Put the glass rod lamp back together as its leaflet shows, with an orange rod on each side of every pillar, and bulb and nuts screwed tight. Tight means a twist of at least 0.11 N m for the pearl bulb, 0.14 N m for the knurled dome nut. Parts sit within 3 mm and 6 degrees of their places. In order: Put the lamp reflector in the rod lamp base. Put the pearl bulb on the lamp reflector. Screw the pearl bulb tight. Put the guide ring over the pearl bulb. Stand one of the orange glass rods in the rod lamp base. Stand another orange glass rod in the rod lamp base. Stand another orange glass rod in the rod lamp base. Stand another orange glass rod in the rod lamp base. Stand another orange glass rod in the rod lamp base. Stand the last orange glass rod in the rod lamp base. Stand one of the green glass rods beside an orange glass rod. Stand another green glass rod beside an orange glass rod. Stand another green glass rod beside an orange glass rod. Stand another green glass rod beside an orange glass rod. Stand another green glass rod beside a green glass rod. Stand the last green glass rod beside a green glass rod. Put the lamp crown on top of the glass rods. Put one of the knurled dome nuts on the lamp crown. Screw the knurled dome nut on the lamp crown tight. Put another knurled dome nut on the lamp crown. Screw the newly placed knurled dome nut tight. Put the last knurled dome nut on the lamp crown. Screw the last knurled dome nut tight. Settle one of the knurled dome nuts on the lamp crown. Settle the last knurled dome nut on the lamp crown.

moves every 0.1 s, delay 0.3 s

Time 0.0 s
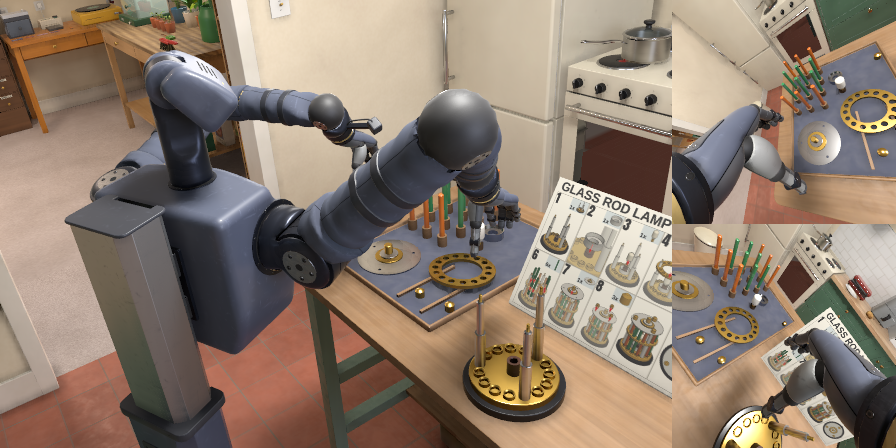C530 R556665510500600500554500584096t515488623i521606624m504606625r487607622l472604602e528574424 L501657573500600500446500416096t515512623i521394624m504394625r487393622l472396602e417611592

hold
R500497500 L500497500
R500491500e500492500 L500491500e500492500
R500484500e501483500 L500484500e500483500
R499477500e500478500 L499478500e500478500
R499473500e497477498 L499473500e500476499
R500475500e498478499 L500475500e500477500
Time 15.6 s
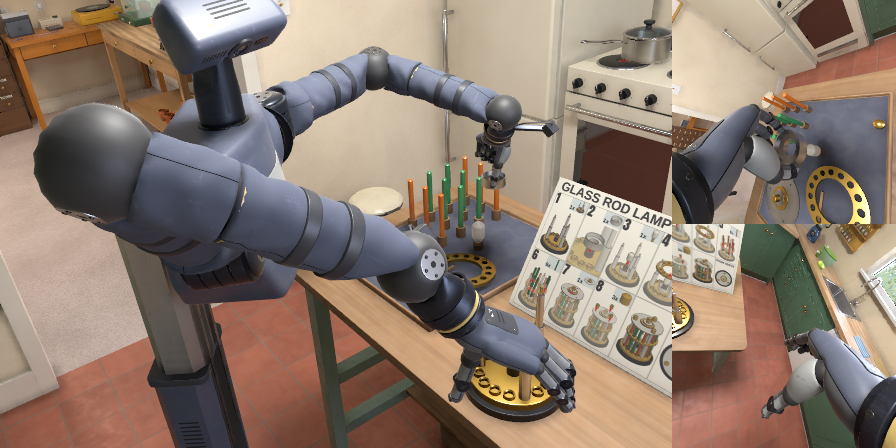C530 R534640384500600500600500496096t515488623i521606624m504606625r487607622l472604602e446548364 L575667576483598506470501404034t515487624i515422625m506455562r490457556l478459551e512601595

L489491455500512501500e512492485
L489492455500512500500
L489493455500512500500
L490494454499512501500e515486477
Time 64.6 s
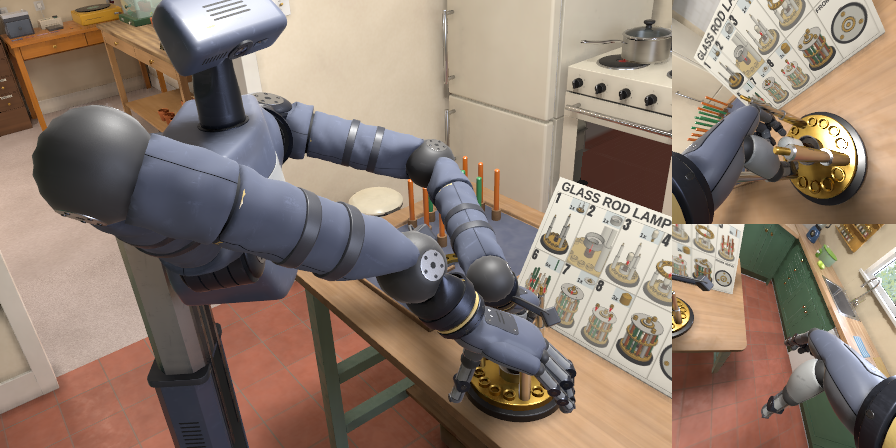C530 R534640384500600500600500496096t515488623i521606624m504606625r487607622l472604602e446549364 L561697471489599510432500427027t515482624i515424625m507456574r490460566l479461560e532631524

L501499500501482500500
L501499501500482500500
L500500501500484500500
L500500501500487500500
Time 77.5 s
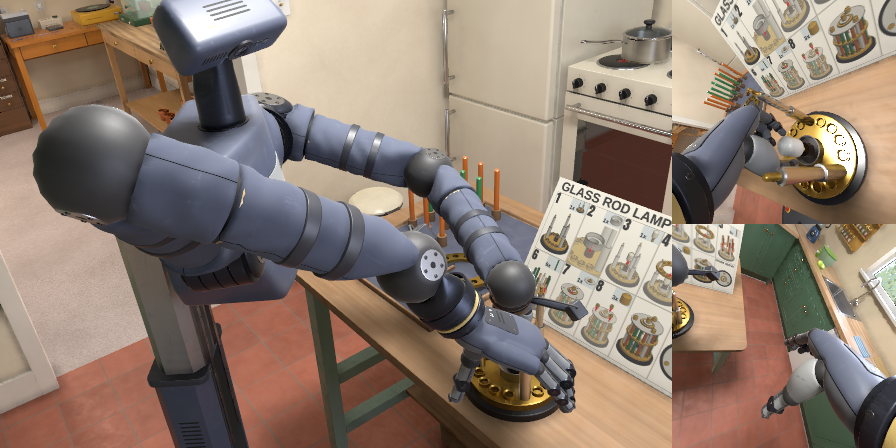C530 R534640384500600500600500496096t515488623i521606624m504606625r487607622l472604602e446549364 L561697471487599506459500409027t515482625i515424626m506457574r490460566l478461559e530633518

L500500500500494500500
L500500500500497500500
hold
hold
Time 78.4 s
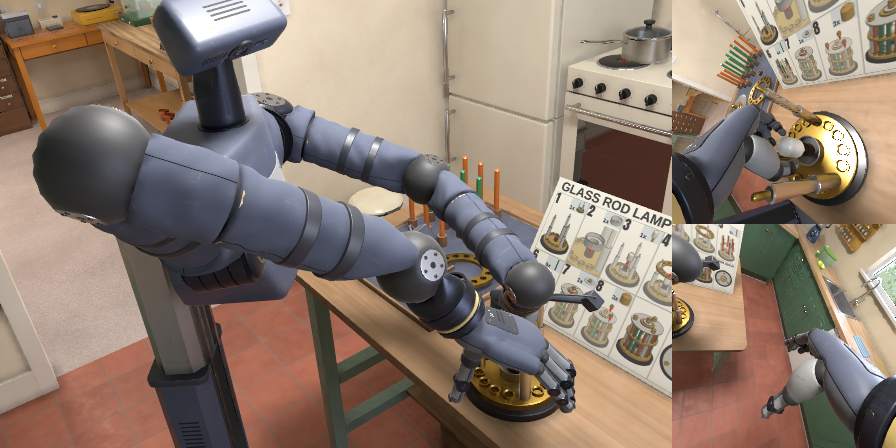C530 R534640384500600500600500496096t515488623i521606624m504606625r487607622l472604602e446549364 L561697471486599503478500402026t515482625i515424626m506457574r490460566l478461559e529634515

Lt500495500i500507500
Lt501497499i501505499
Lt501493498i502508497m500500498r500500498l501500499
Lt501488497i502512496m500500497r500500497l501499497
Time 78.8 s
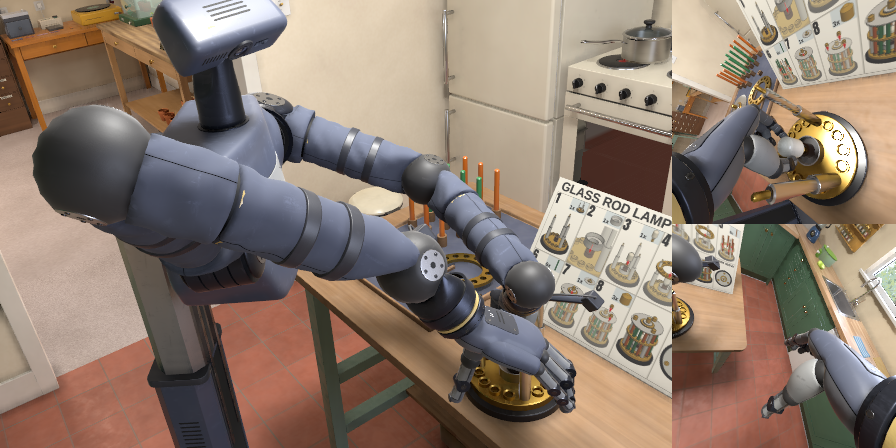C530 R534640384500600500600500496096t515488623i521606624m504606625r487607622l472604602e446549364 L561697471486599503478500403016t515476625i515433626m506457574r490460566l478461559e529634516

hold
Li501513496m500500497r500500497
Lt501488497m500500497r500500497l500500498
Lm500500497l500500498
Li502512497m500500497r500500497l500500498
Lm500500497r500499497l501499498
hold
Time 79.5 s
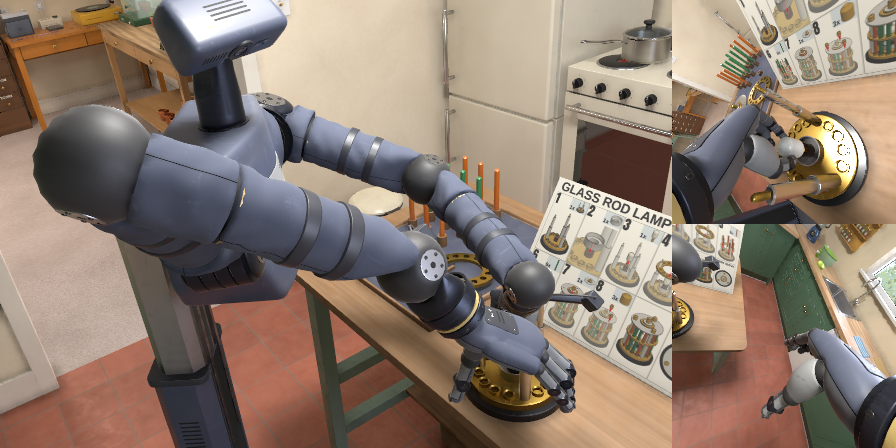C530 R534640384500600500600500496096t515488623i521606624m504606625r487607622l472604602e446549364 L561697471486599503478500403015t515475624i515435625m506457569r490460561l479460555e529634516

L499499500500502500500m500500497r500499497l500499498
L499500500500505500500
L499500499500508500500
L500499499500510500500t500489498m500499498r500499499l500499499
L500499499500512500500
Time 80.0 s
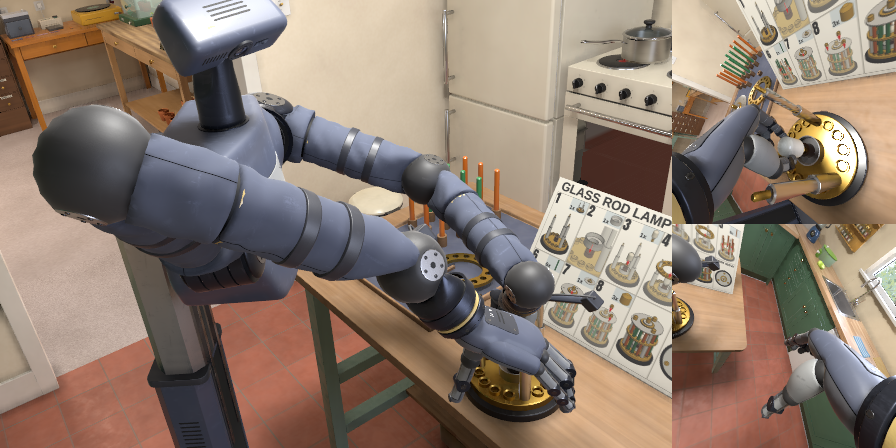C530 R534640384500600500600500496096t515488623i521606624m504606625r487607622l472604602e446549364 L560697471486599503476500403015t516475624i515434626m506456565r490459558l479459552e529634516

L500499500500514500500
L500499499500516500500i502514496r499499499
L499499499500516500500
L499499499500516500500
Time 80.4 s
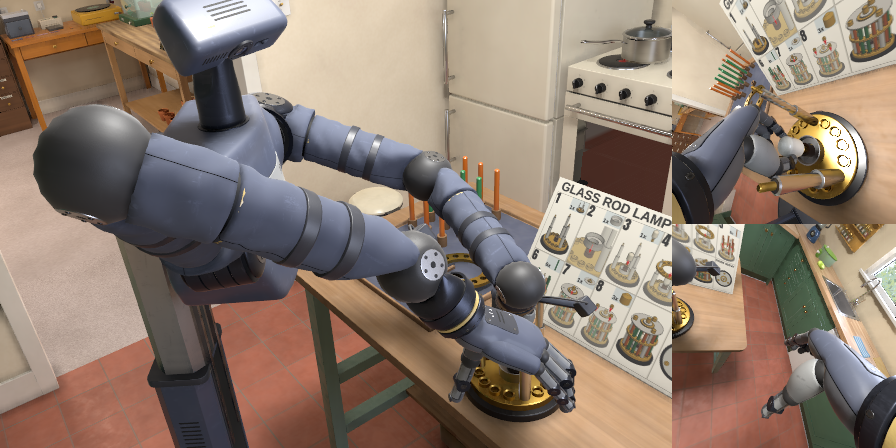C530 R534640384500600500600500496096t515488623i521606624m504606625r487607622l472604602e446549364 L561697471487599506460500408015t516475624i515434626m506456563r490458556l478458551e530633519

L499499499500516500500
L499499498500516500500
L500499498500517500500e502498510
L500499499500517500500
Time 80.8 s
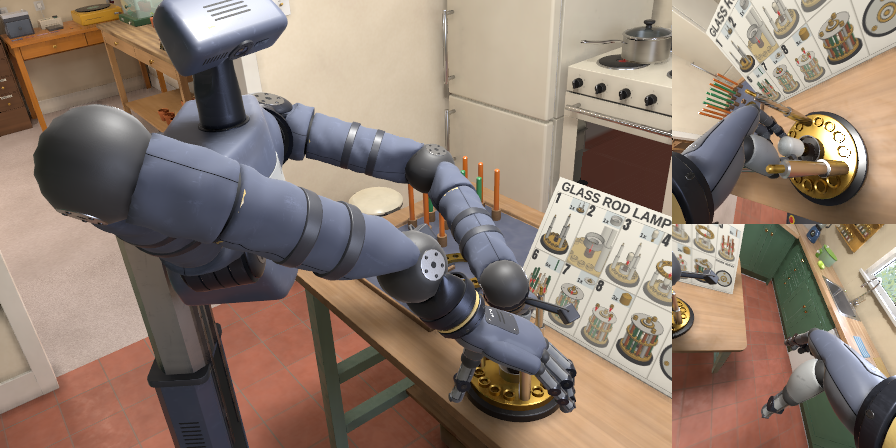C530 R534640384500600500600500496096t515488623i521606624m504606625r487607622l472604602e446549364 L561697471488599509439500421015t516475624i515434626m506456563r489457556l478458551e532630522

L499500499499516500500
L499500499499516500500
L499499499500516500500
L499500499500517500500
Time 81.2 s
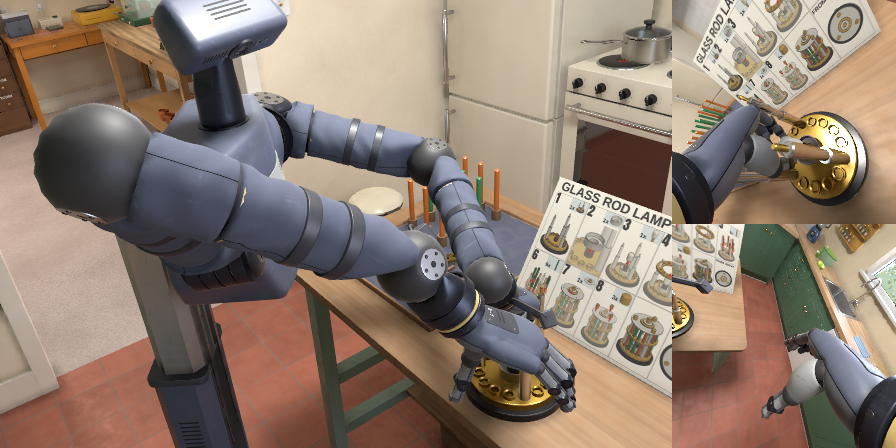C530 R534640384500600500600500496096t515488623i521606624m504606625r487607622l472604602e446548364 L561697471491599512421500438015t515475624i515434626m506456563r489457556l478458551e533629527

L499500499500517500500
L499499499500516500500
L499499499500516500500t499490497m500499500
L498499499500516500500
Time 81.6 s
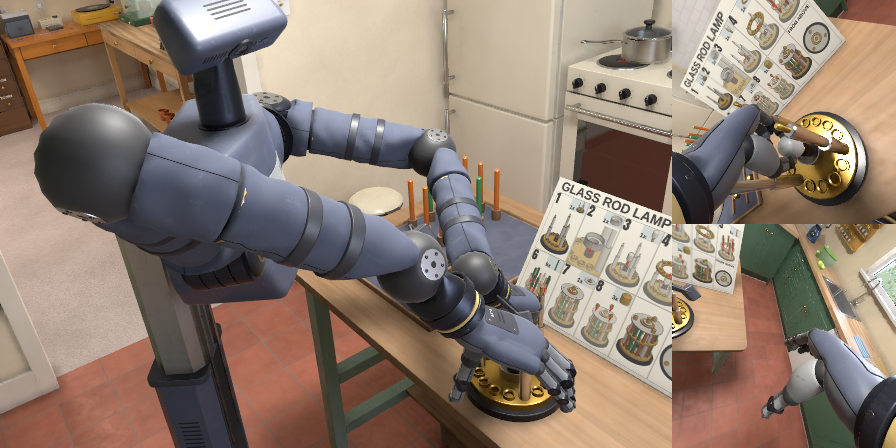C530 R534640384500600500600500496096t515488623i521606624m504606625r487607622l472604602e446548364 L561697471494599514408500460015t515474624i515434626m506456563r489457556l478458551e534626532

L498500499499516500500
L498500499499516500500
L498500499500516500500
L497499499500516500500e501497513
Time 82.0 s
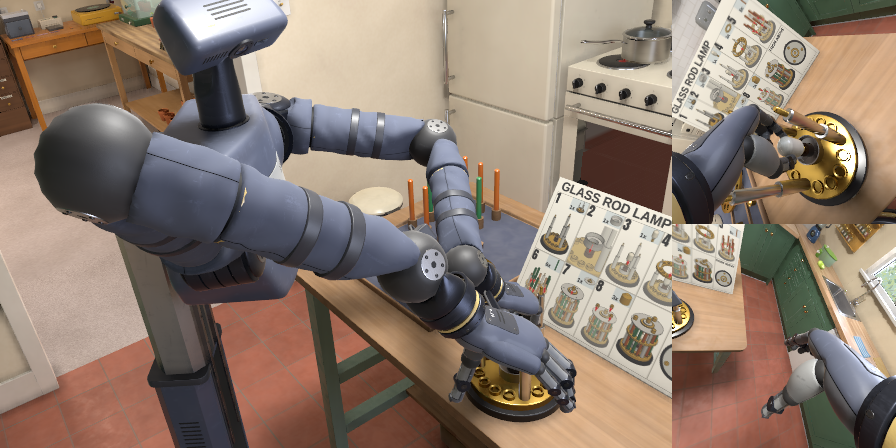C530 R534640384500600500600500496096t515488623i521606624m504606625r487607622l472604602e446548364 L561697471498599515401500483015t514474624i515433626m506455563r489457556l478458551e535623537

L497499499500517500500
L498499500500517501500
L498499500500516501500
L498499500499516500500t502490498
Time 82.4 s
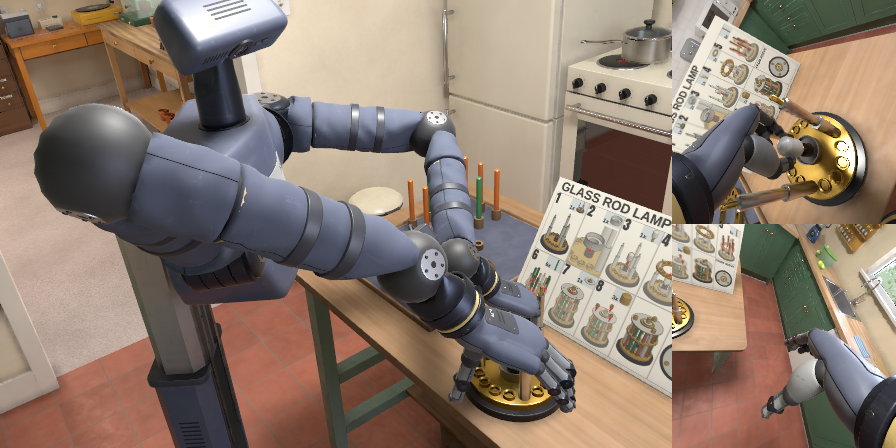C530 R534641384500600500600500496096t515488623i521606624m504606625r487607622l472604602e445549364 L561697471502599515400501507015t514474624i515433626m506455563r489457556l478458551e535621542

L498499500499516500500
L498499500500516500500
L498500500500517501500
L498500500500517501500
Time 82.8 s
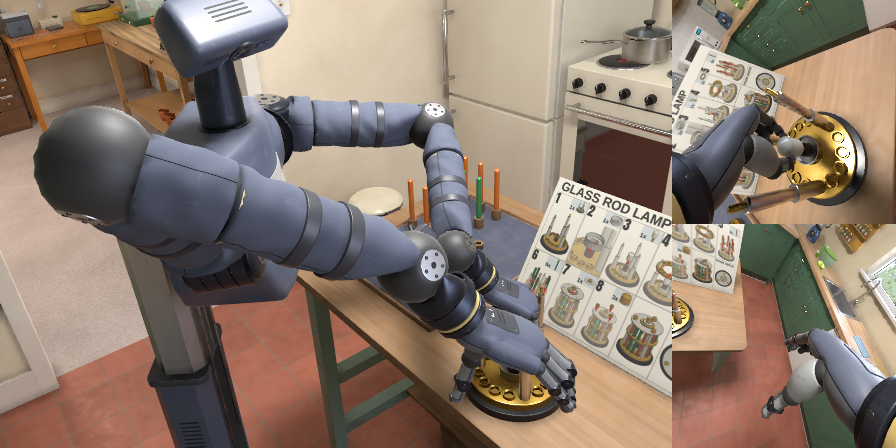C530 R534640384500600500600500496096t515488623i521606624m504606625r487607622l472604602e445549364 L561697471505599514405501532015t514474624i515433626m506455563r489457556l478458551e535618548

L498499500500516500500
L498499500500516500500e497499513
L498499500500516500500
L498499501499516501500
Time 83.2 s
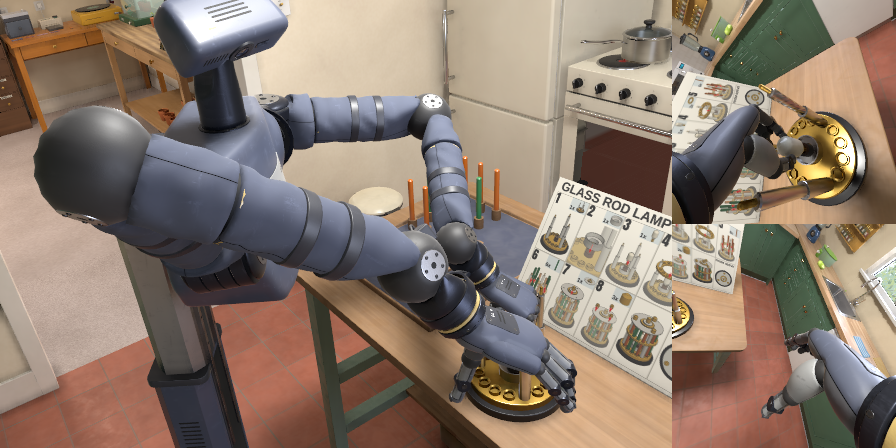C530 R534640384500600500600500496096t515488623i521606624m504606625r487607622l472604602e445549364 L561697471509599513416500554015t514474624i515433626m506455563r489457556l478458551e535616553

L498499500499516501500
L498499500500516500500
L498499501500515500500
L498499501500513500500
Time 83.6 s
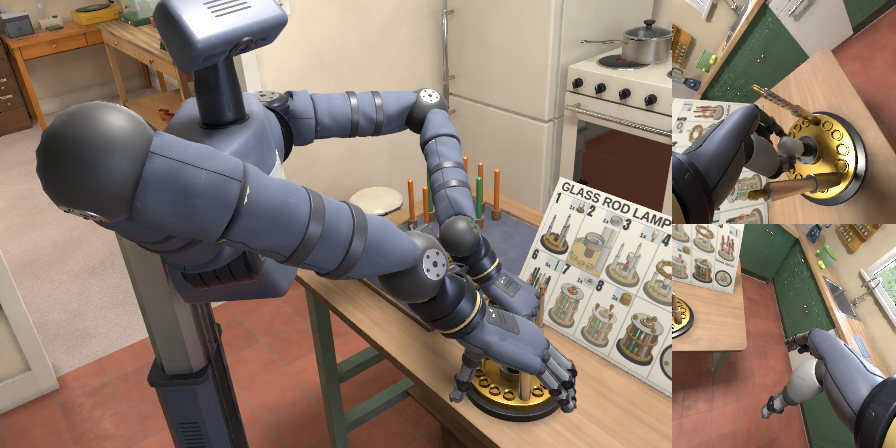C530 R535641384500600500600500496096t515488623i521606624m504606625r487607622l472604602e446548364 L561697471511599510432500573015t514474624i515433626m506455563r489457556l478458551e534614557

L499499501500510501500
L499499500500507501500
L498499500500505500500
hold
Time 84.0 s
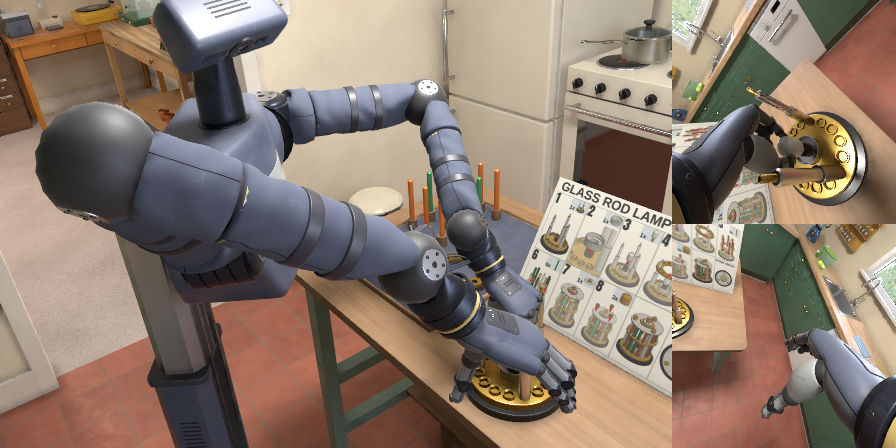C530 R535640384500600500600500496096t515488623i521606624m504606625r487607622l472604602e446548364 L561697471514599508449500586015t514474624i515433626m506455563r489457556l478458551e534610558

hold
hold
hold
hold
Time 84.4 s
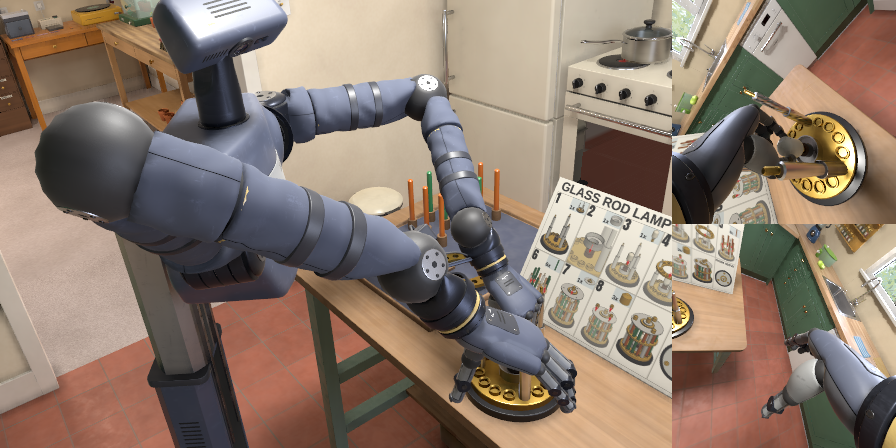C530 R535640384500600500600500496096t515488623i521606624m504606625r487607622l472604602e446548364 L561697471514599507454500589015t514474624i515433626m506455563r489457556l478458551e534608558

Lt501495499i501507498
Lt501500500i500501500
Lt500502500i500498500
Lt500503500i500498500
Lt500504500i500497500
Lt500507500i500492499m500501503r500501502l500501501
Lt501505500m500501506r501503503l501502505
Li501496499r500502506l500501503
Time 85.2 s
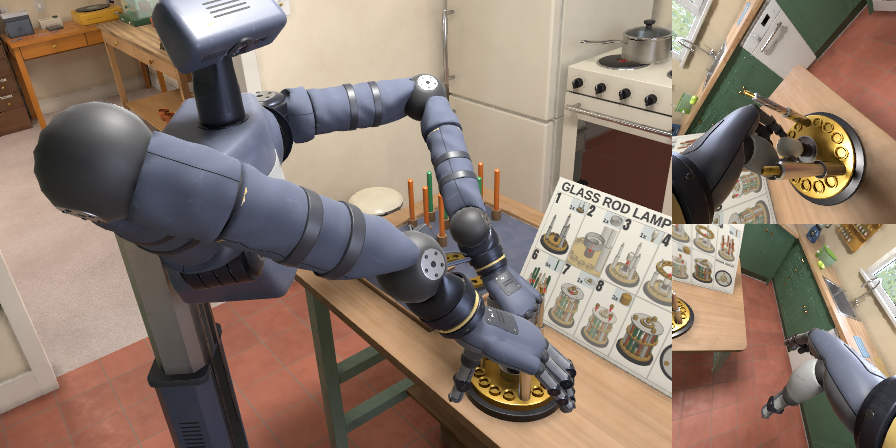C530 R534640384500600500600500496096t515488623i521606624m504606625r487607622l472604602e446548364 L560697471514599507454500589019t514476624i514430626m506455563r489457556l478458551e534608558

Lm500500506r500501504l501502506
Li500501500m500500505
Lm500501505r500500502
Lr500500502l500500502
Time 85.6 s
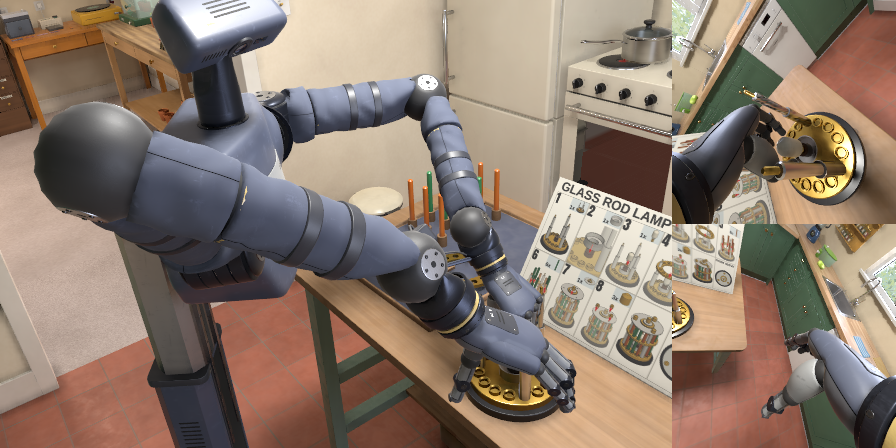C530 R534640384500600500600500496096t515488623i521606624m504606625r487607622l472604602e446548364 L560697471514599507454500589027t515482624i515424625m506456569r490460561l478460555e534608558

hold
Lm500500501r500500502
L500500500r500500502
L500500500500499500500r500500502
L500500500500496500500
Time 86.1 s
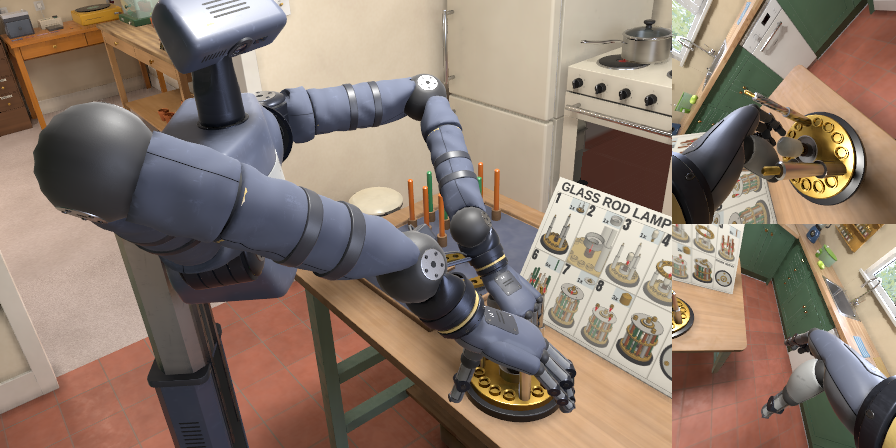C530 R534640384500600500600500496096t515488623i521606624m504606625r487607622l472604602e446548364 L560697471514599507454500589026t515482624i515424625m506457574r490460564l478461559e534608558

L500500500500492500500
L500500500500489500500
L500500499500486500500
L500500499500483500500
L500500499500482500500
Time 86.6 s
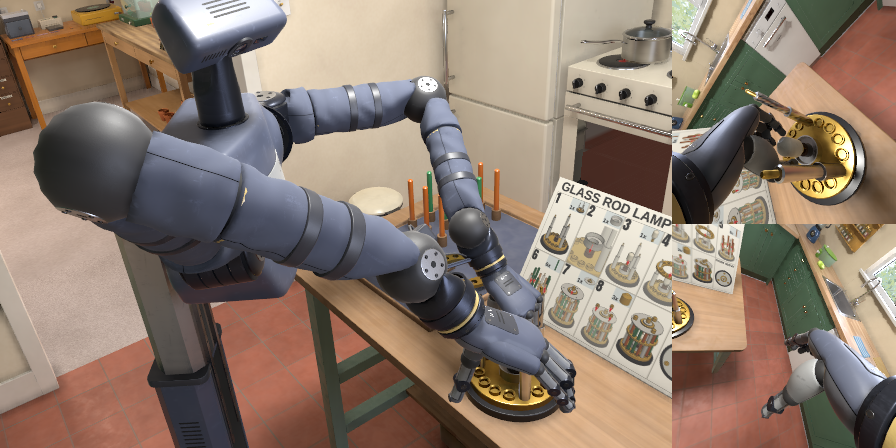C530 R534640384500600500600500496096t515488623i521606624m504606625r487607622l472604602e446548364 L560697471513599508447500584027t515482624i515424625m506457574r490460566l478461559e534611558

L500500500500482500500
L500500500500481500500
L500500500500481500500
L500500500500481500500
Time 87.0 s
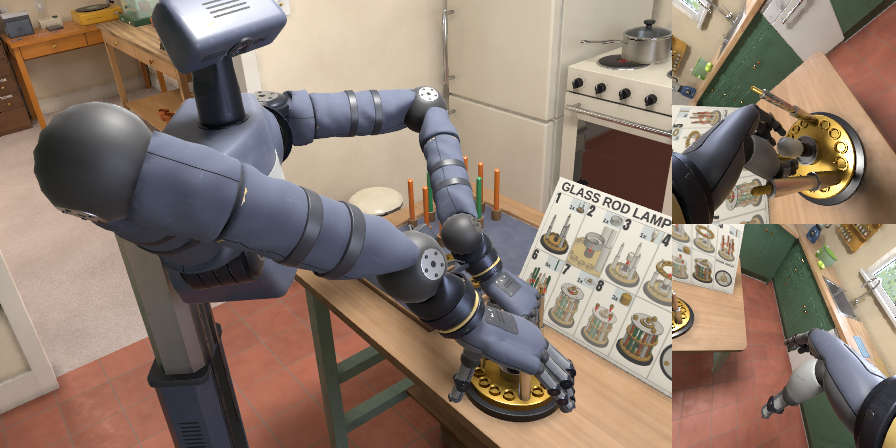C530 R534640384500600500600500496096t515488623i521606624m504606625r487607622l472604602e446548364 L560697470510599511427500568027t515482624i515424625m506457574r490460566l478461559e534616556

L500500500500481499500
L500500500501482499500
L501499499501482500500
L500500499500481500500
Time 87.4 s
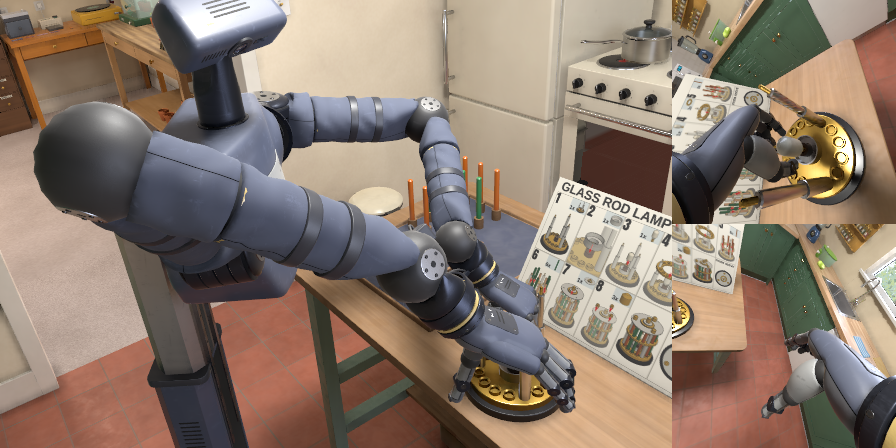C530 R534640384500600500600500496096t515488623i521606624m504606625r487607622l472604602e446548364 L560697471506599513410500544027t515482624i515424625m506457574r490460566l478461559e534620551

L500500500500481500500
L501500500500481500500
L501500501500481500500
L500500501500482500500
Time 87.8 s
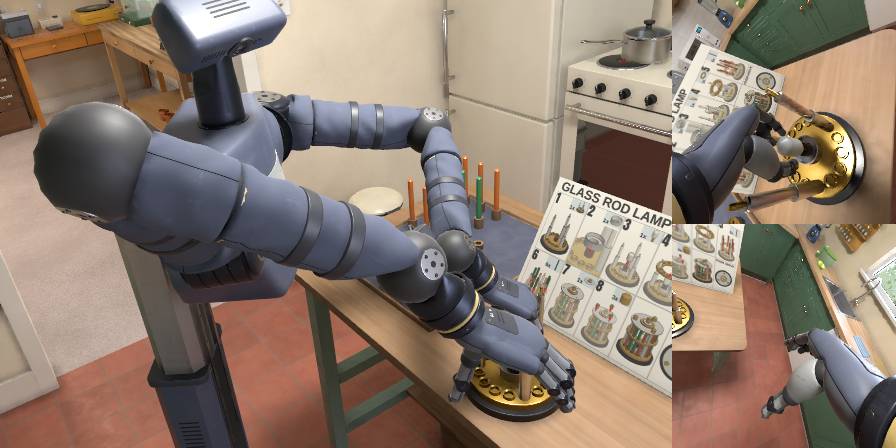C530 R534640384500600500600500496096t515488623i521606624m504606625r487607622l472604602e446548364 L560697471503599514402500521027t515482624i515424625m506457574r490460566l478461559e534623546

L501500500501482500500
L501500500501481500500
L500500500500481500500
L500500501500482500500
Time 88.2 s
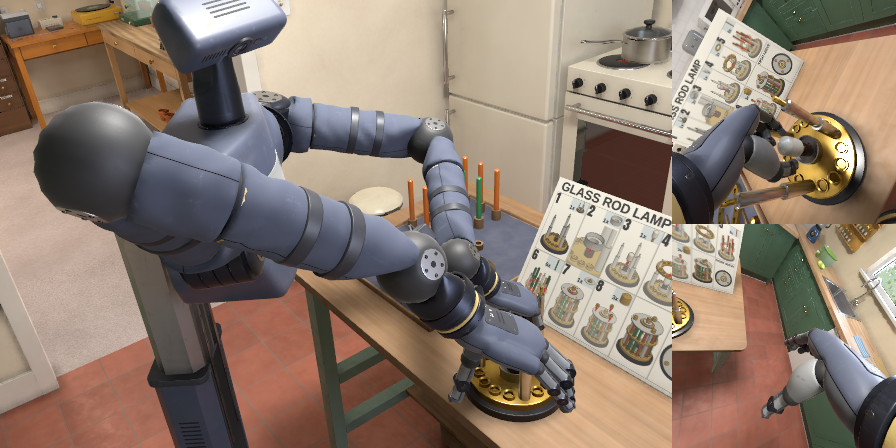C530 R534640384500600500600500496096t515488623i521606624m504606625r487607622l472604602e446548364 L560697471499599514401500489027t515482624i515424625m506457574r490460566l478461559e534626538

L500500501500482500500
L500499500500481500500
L500499500500481500500
L500500500500481500500
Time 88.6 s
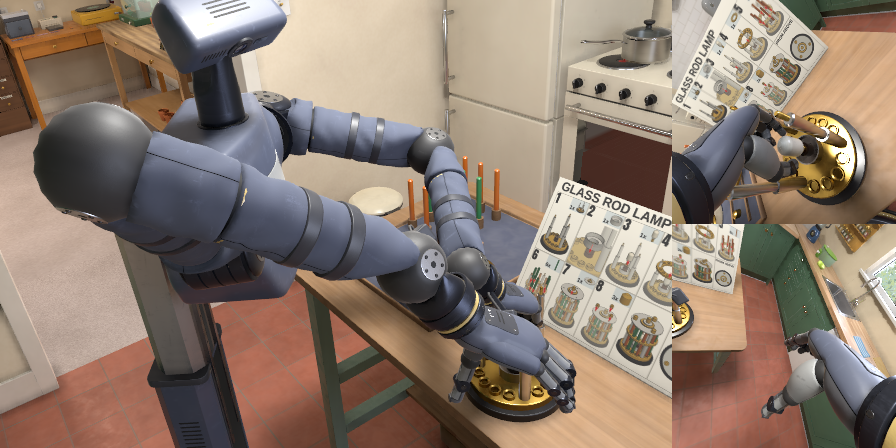C530 R534640384500600500600500496096t515488623i521606624m504606625r487607622l472604602e446548364 L561697471495599513408500462027t515482624i515424625m506457574r490460566l478461559e533629532

L500501501500481500500
L501501500500482500500
L501501501500482500500
L500500501500481500500
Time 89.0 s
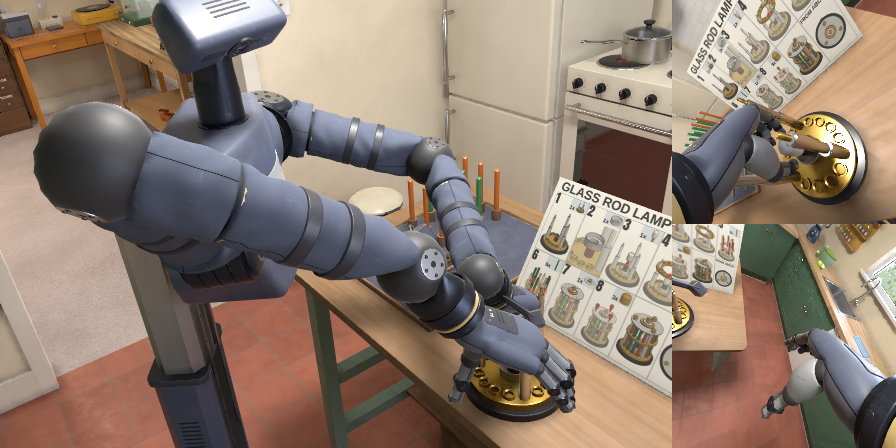C530 R534640384500600500600500496096t515488623i521606624m504606625r487607622l472604602e446548364 L560697471491599511423500437027t515482624i515424625m506457574r490460566l478461559e532632526

L500500500500481500500e499498487
L500500500501482500500
L500499500501482500500
L500500501500483500500
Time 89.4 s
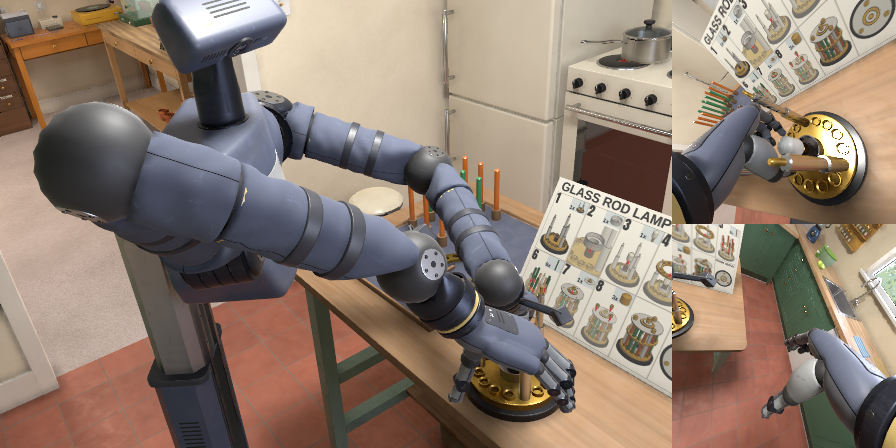C530 R534640384500600500600500496096t515488623i521606624m504606625r487607622l472604602e446548364 L560697471488599508444500417027t515482624i515424625m506457574r490460566l478461559e530633521

L500500501500485500500
L500500501500488500500
L501500500500492500500
L501499500500495500500
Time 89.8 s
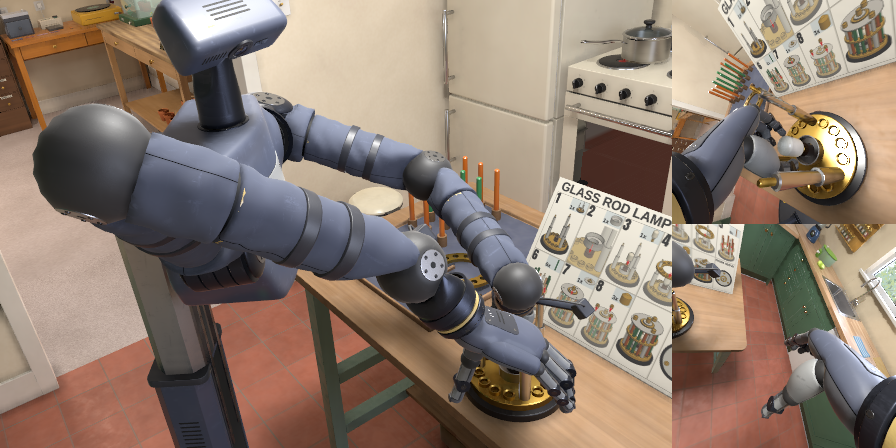C530 R534640384500600500600500496096t515488623i521606624m504606625r487607622l472604602e446548364 L560697471486599505467500406027t515482624i515424625m506457574r490460566l478461559e529634516

L500499500
hold
hold
Lt500496500i500504500
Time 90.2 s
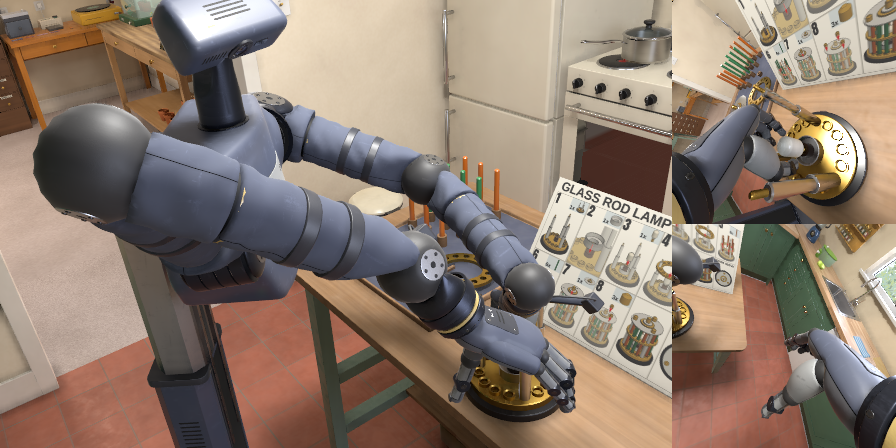C530 R534640384500600500600500496096t515488623i521606624m504606625r487607622l472604602e446548364 L561697471486599504478500402027t515482624i515424625m506457574r490460566l478461559e529634515

hold
Lt500496500i500504500
Lt500496500i500504500
Li500504500
Lt500497500i500504500
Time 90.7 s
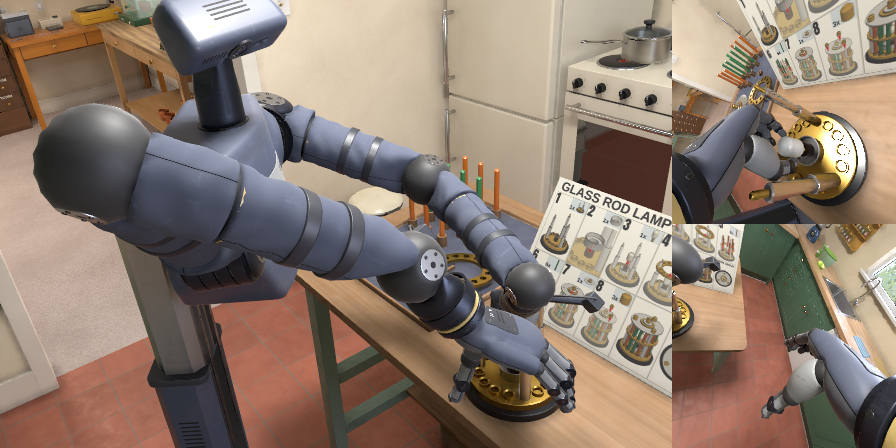C530 R534640384500600500600500496096t515488623i521606624m504606625r487607622l472604602e446548364 L561697471486599504478500402019t515477624i515429625m506457574r490460566l478461559e529634515

Lt500497500i500504500
Lt500496500i500504500
Lt500501500i500504500
Lt500498499i500503499
Lt500493498i501507498m500500498r500500498l501500499
Lt501488497i502510497m500500497r500500497l501500497
hold
Lt501489498m500500497r500500497
Lm500500497r500500497l501500498
Lm500500497l501500498
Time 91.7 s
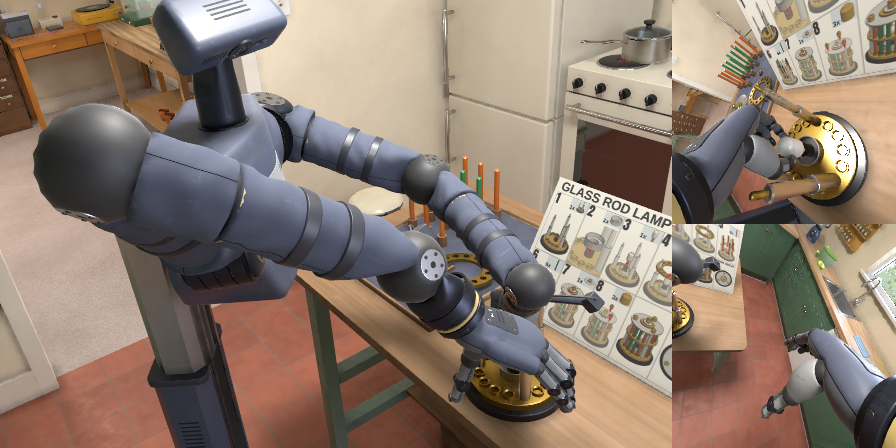C530 R534640384500600500600500496096t515488623i521606624m504606625r487607622l472604602e446548364 L561697471486599504478500402015t515475624i515433625m506457572r490460564l479461558e529634515

Lm500500497r500500497l500500498
L500500500500501500500m500500497l500500498
L500500500500503500500m500500497r500499497l500500498
L500500500500506500500
L500500500500509500500m500500497l500499498
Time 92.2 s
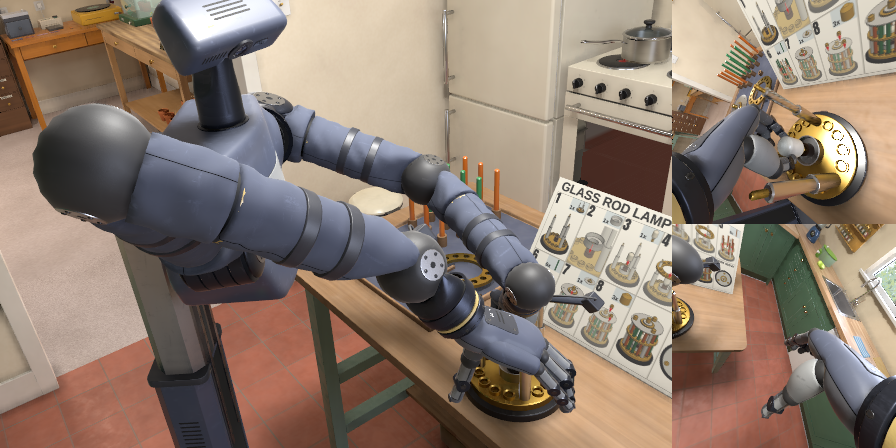C530 R534640384500600500600500496096t515488623i521606624m504606625r487607622l472604602e446548364 L561697471486599504478500402014t515474624i516433625m506457568r490460560l479461554e529634515

L500499500500512500500
L500499500500514500500m500499498r500499499
L500500500500515500500
L500500500500516500500m500499499r500499499l500499499
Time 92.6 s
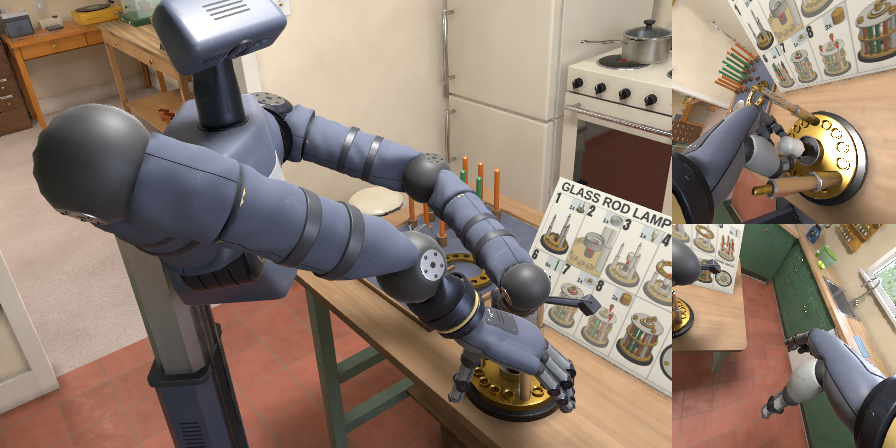C530 R534640384500600500600500496096t515488623i521606624m504606625r487607622l472604602e446548364 L561697471486599505468500405014t515474624i516433625m506456564r490459557l479460552e530633517

L500499499500516500500
L500499499500516500500
L500499499500516500500t501490498r499498499l500499500
L499500500500517500500e503499512
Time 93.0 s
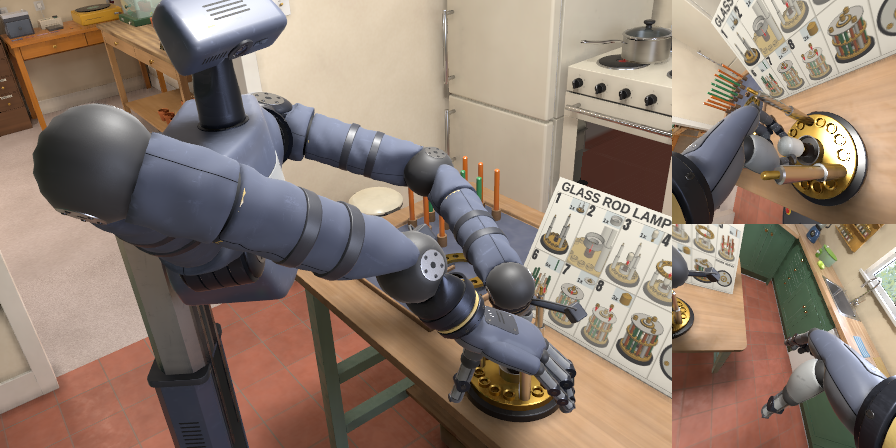C530 R534640384500600500600500496096t515488623i521606624m504606625r487607622l472604602e446548364 L561697471488599508447500415015t515474624i516433625m506455563r490458557l478459551e531631520

L500499500499517500500
L500499499499516500500
L500500499500516500500
L500500499500516500500e502497510
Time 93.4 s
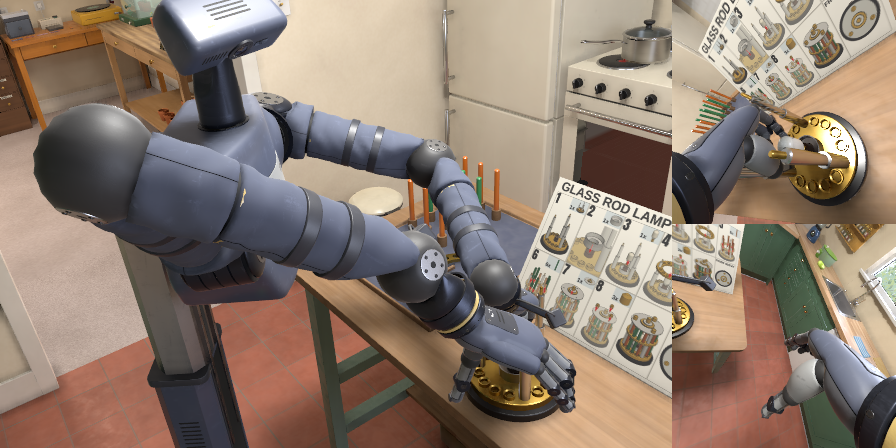C530 R534640384500600500600500496096t515488623i521606624m504606625r487607622l472604602e446549364 L561697471490599511427500431015t516474624i516433625m506455563r490457556l478458551e532630525

L500500500500516500500
L500500500500516500500
L500500500500516500500
L500500499500516500500
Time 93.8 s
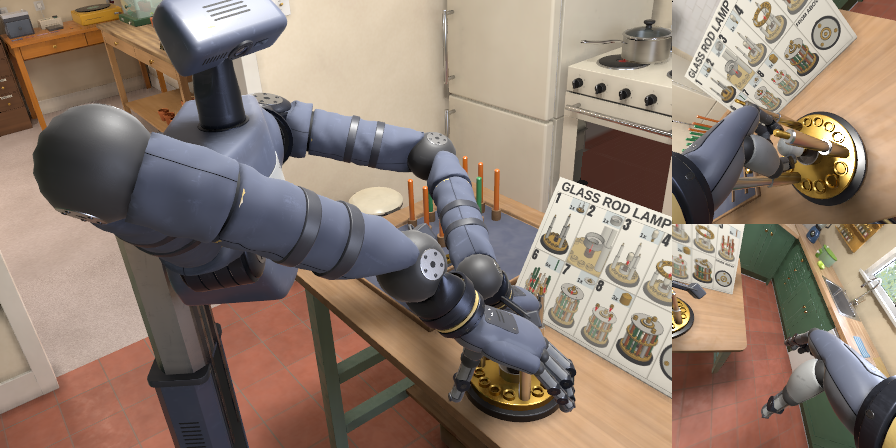C530 R534640384500600500600500496096t515488623i521606624m504606625r487607622l472604602e446548364 L561697471493599513413500451015t515474624i515433625m506455563r489457556l478458551e533628530

L499500499500516500500
L499501499500517500500
L499501499500517500500
L499501499500516500500
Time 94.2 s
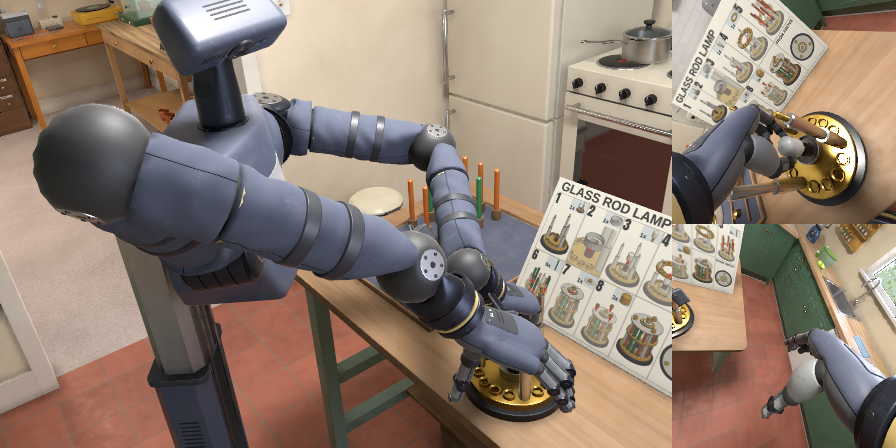C530 R534640384500600500600500496096t515488623i521606624m504606625r487607622l472604602e446548364 L561697471496599514404500471015t515474624i515433625m506455563r489457556l478458551e534626534

L499501500500516500500
L499501500499516500500
L499501499499516501500
L499500499500516501500
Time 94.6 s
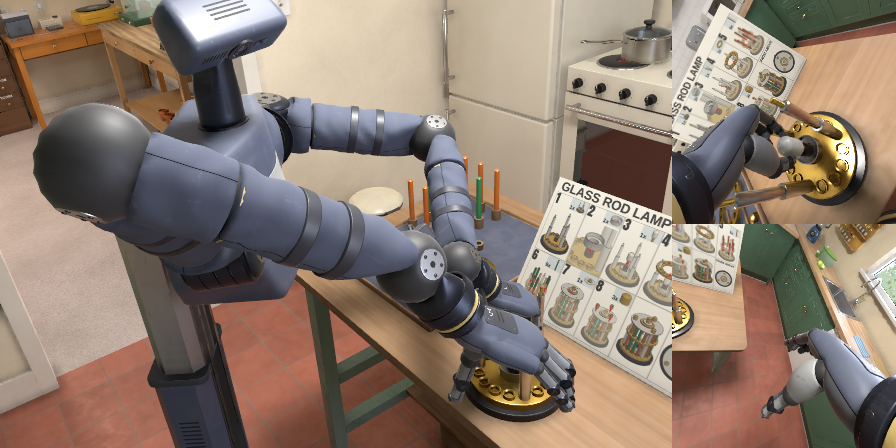C530 R534640384500600500600500496096t515488623i521606624m504606625r487607622l472604602e446548364 L561698471500599515400501498015t515474624i515432625m506455563r489457556l478458551e535622540

L499500500500516500500
L499500500500517500500
L499500499500517500500
L499500499500516500500
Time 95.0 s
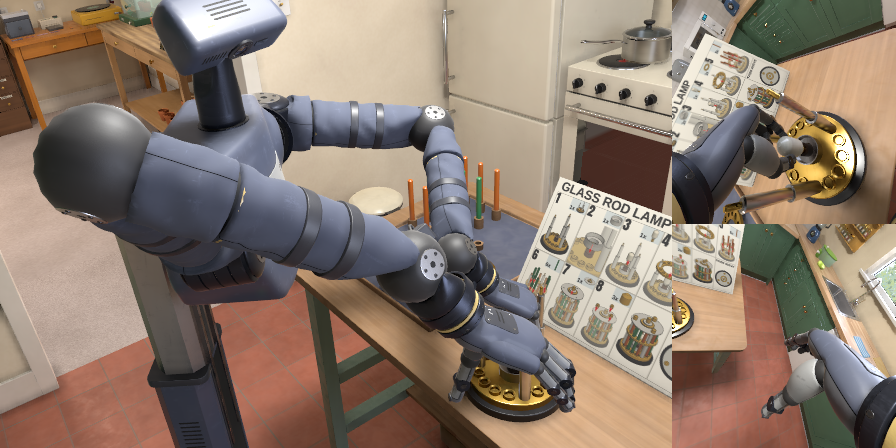C530 R534640384500600500600500496096t515488623i521606624m504606625r487607622l472604602e446549364 L561698471504599514403500523015t515474624i515432625m506455563r489457556l478458551e535619546

L499500500500516500500
L499500499500516500500t503491498
L499500499499516500500e498501514
L499500500499516500500
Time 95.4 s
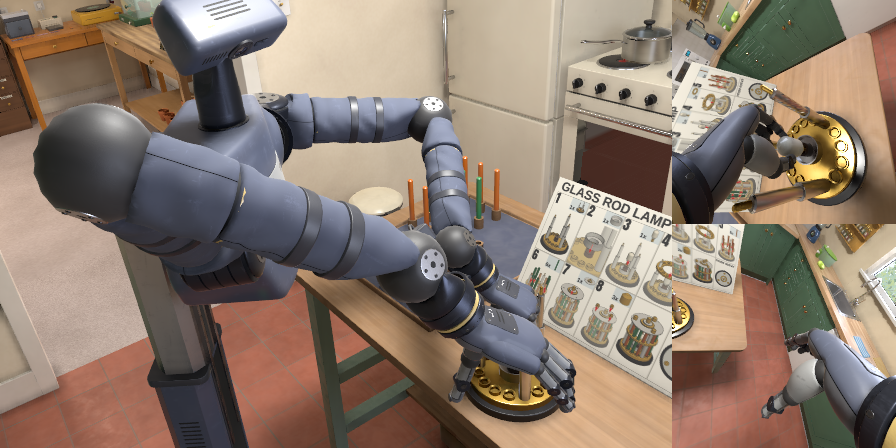C530 R534640384500600500600500496096t515488623i521606624m504606625r487607622l472604602e446548364 L561698471507599513411500546015t515474624i515432625m506455563r489457556l478458551e535616550

L498500500500516500500e498498512
L498500499500517500500
L498500499500516501500
L498499499500515501500
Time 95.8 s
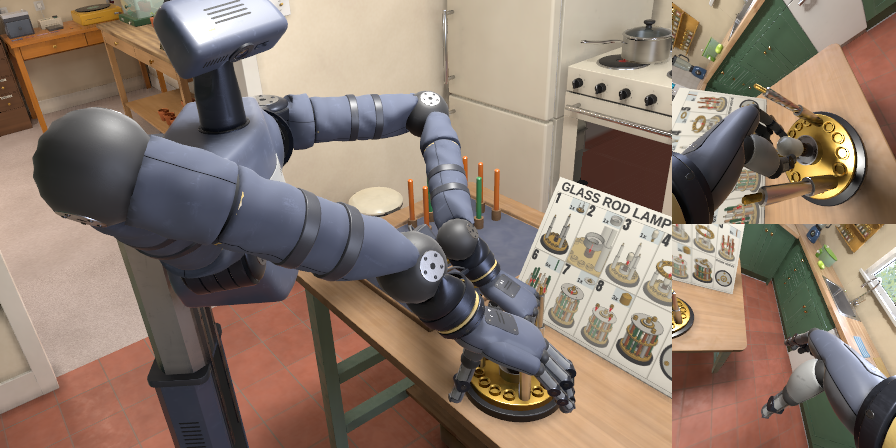C530 R534640384500600500600500496096t515488623i521606624m504606625r487607622l472604602e445549364 L561697471511599511425501566015t515474624i515432625m506455563r489457556l478458551e534615556

L498500499500514500500
L499500499500512500500
L499499500500509500500
L499500499499506501500
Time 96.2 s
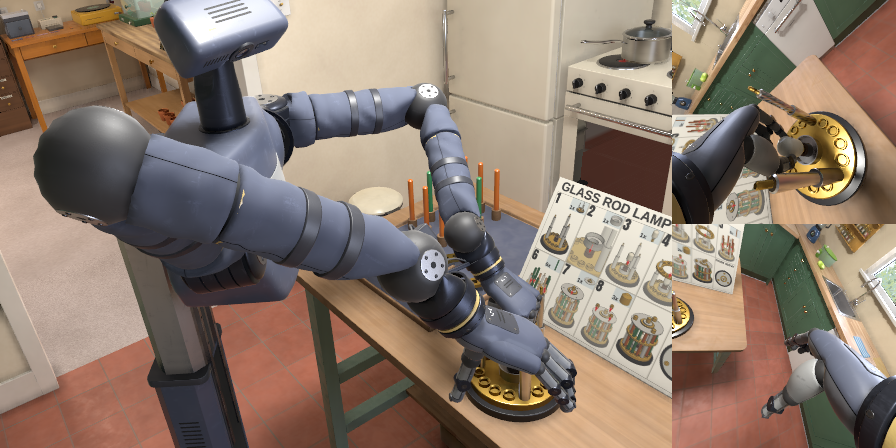C530 R534640384500600500600500496096t515488623i521606624m504606625r487607622l472604602e445549364 L561698471513599509443500582015t515474624i515433625m506455563r489457556l478458551e534612558

L499500499499504501500
hold
hold
hold
